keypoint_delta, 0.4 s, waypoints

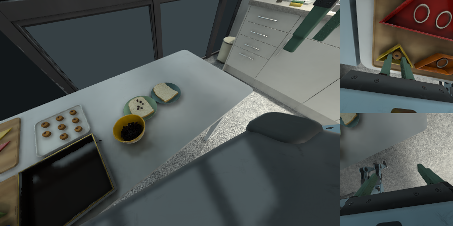R 317 113 288, 0 100 0, 89 0 45, 110. L -742 403 -357, -1 100 -1, 80 1 60, 24. Base. Camera 444, 0 81 58, 100 0 0

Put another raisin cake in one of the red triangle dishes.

L504480508496501498504501504 B500500500
